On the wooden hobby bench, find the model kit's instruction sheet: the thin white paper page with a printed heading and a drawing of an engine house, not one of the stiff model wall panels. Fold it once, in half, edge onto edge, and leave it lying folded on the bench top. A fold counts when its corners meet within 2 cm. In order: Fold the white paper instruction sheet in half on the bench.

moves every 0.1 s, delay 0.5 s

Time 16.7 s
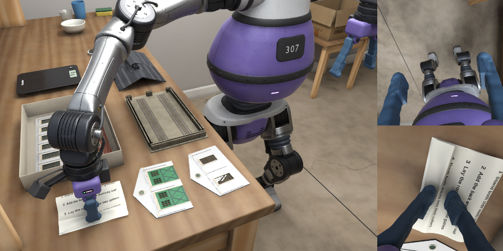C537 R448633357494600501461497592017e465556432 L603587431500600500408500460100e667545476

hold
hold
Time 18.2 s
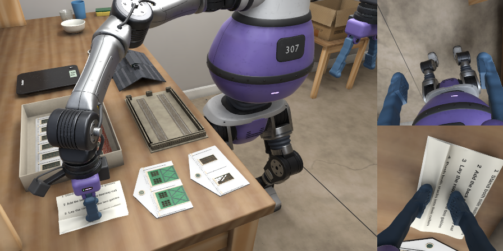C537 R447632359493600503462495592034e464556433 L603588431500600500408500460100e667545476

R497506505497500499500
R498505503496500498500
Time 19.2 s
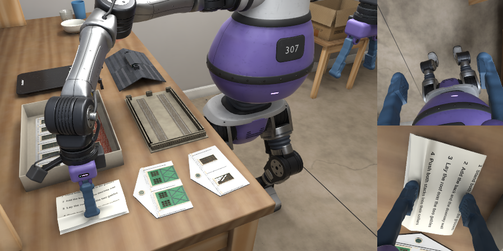C537 R445631363496600498461501592062e455553441 L603588431500600500408500460100e667545476

R497505509502451499500
R496508510502452499503
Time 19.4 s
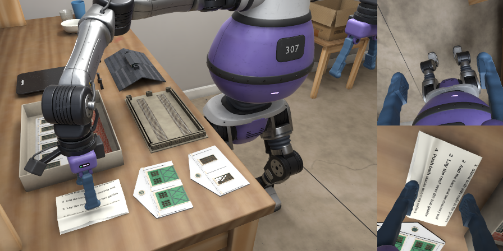C537 R445624364496600498447500585062e453551443 L603588431500600500408500460100e667545476

R497511509501456498500
R497514507501462498500
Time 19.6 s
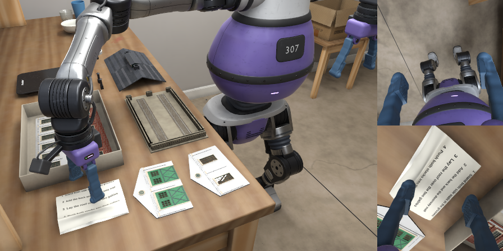C537 R444623366496600499428498570071e452551444 L603588431500600500408500460100e667545476

R498516505501474499500
R499516503500487500500
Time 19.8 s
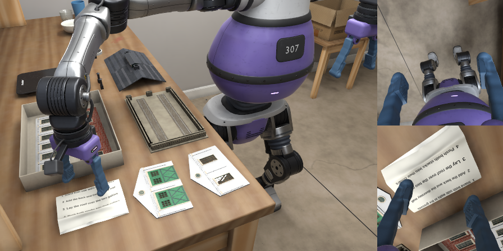C537 R443623368498600499405498530076e450552446 L603588431500600500408500460100e667545476

R500514501500495500500
R500511500
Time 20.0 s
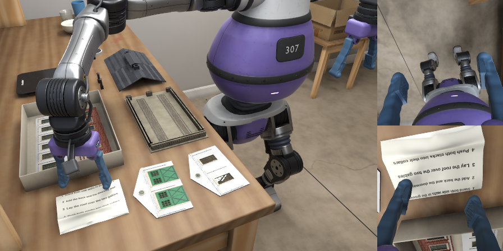C537 R442625370499600499400499494079e449553448 L603588431500600500408500460100e667545476

R500506500
R499505500500500500500
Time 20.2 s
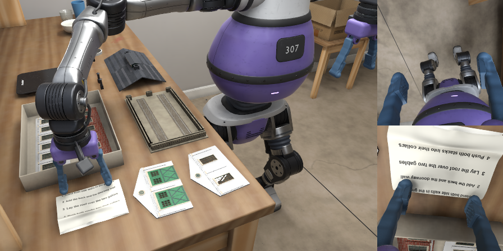C537 R442628372500600500405500469079e448554449 L603588431500600500408500460100e667545476

R499505500
hold
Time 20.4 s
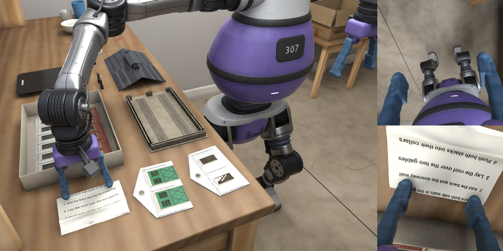C537 R441632372500600500408500462079e448554449 L603588431500600500408500460100e667545476

hold
R499496500
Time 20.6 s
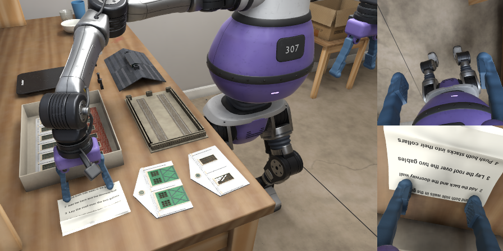C537 R442633372500600500408500461079e449555448 L603587431500600500408500460100e667545476

R500485501500500500511
R501469502
R503457506500500500521
R506455513
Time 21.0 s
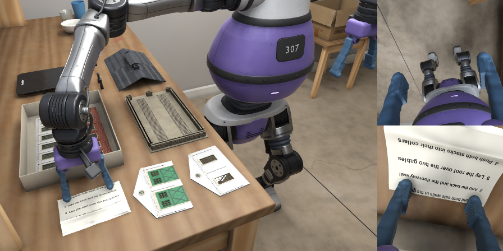C537 R442633372500600500408500461079e449555448 L603588431500600500408500460100e667545476

R509459519
R510467521
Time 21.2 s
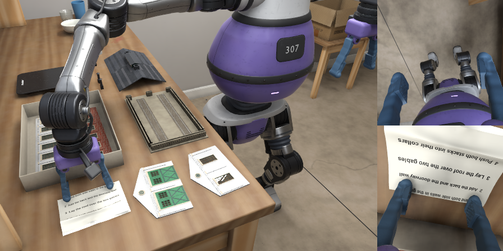C537 R441632372500600500408500461079e448555449 L603588431500600500408500460100e667545476

R510477520
R506489512
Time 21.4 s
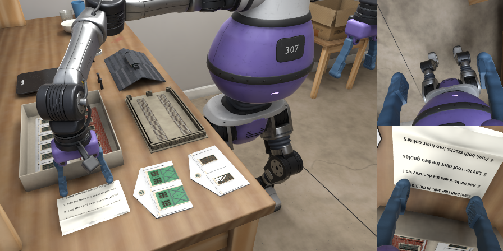C537 R442626372500600500408500461090e447554451 L603588431500600500408500460100e667545476

hold
hold
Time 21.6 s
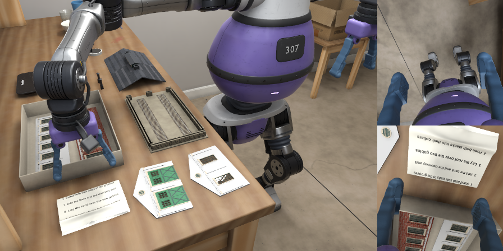C537 R443616375500600499408500461100e444553455 L603588431500600500408500460100e667545476

hold
hold
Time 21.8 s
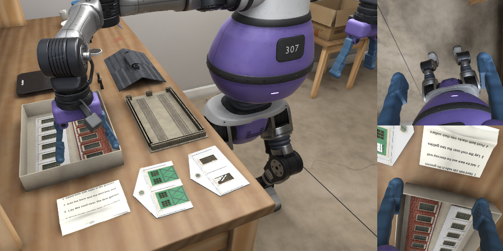C537 R445610379500600499408500461100e441554460 L603588431500600500408500460100e667545476

hold
R500500500
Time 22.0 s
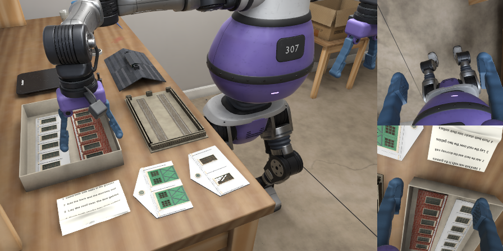C537 R447605383500600499408500461100e439554463 L603588431500600500408500460100e667545476

hold
hold
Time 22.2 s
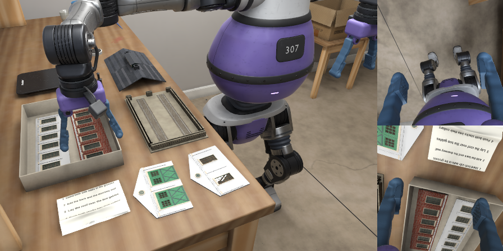C537 R447605383500600500408500461100e439554463 L603588431500600500408500460100e667545476

hold
hold
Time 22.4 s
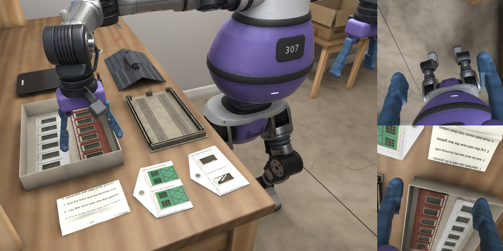C537 R447605383500600500408500461100e440554462 L603588431500600500408500460100e667545476

hold
hold
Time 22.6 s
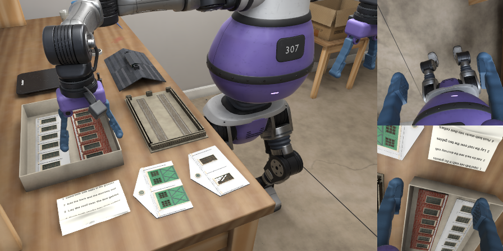C537 R447605383500600500408500461100e440554462 L603588431500600500408500460100e667545476

hold
hold
